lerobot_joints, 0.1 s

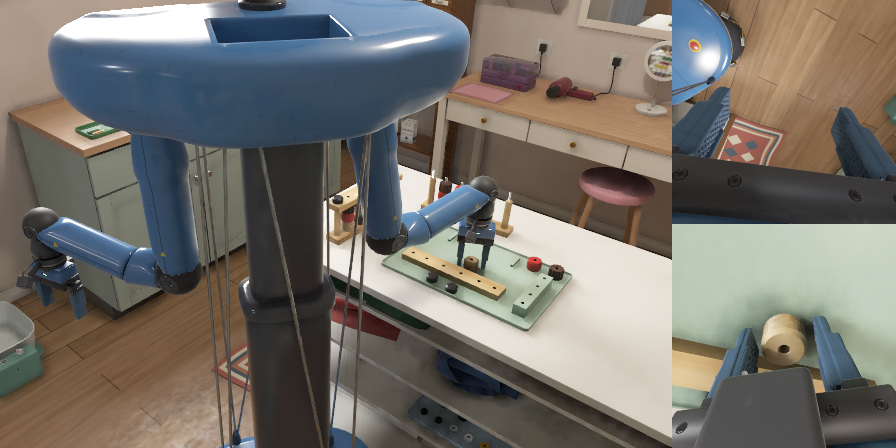R joints 70 4 97 0 -101 -43, 210 -575 826, 0 0 -100, -46 -89 0, 54. L joints 62 -9 118 0 -109 -102, 220 472 864, 0 0 -100, 64 77 0, 94. Torso joints 721. Base. Camera -1007 152 1768, 82 -23 -52, -26 -97 2
{"right_j1.pos": 70.2, "right_j2.pos": 4.1, "right_j3.pos": 96.8, "right_j4.pos": 0.1, "right_j5.pos": -100.9, "right_j6.pos": -42.7, "right_grip.pos": 57, "left_j1.pos": 61.5, "left_j2.pos": -9.2, "left_j3.pos": 117.8, "left_j4.pos": 0.1, "left_j5.pos": -108.6, "left_j6.pos": -101.6, "left_grip.pos": 100, "t1.pos": 720.9, "forward.pos": 0.0, "left.pos": 0.0, "turn_left.pos": 0.0}

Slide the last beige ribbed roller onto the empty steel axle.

{"right_j1.pos": 70.1, "right_j2.pos": 4.1, "right_j3.pos": 96.8, "right_j4.pos": 0.1, "right_j5.pos": -100.8, "right_j6.pos": -42.7, "right_grip.pos": 15, "left_j1.pos": 61.5, "left_j2.pos": -9.2, "left_j3.pos": 117.8, "left_j4.pos": 0.1, "left_j5.pos": -108.6, "left_j6.pos": -101.6, "left_grip.pos": 100, "t1.pos": 720.9, "forward.pos": 0.0, "left.pos": 0.1, "turn_left.pos": 0.0}
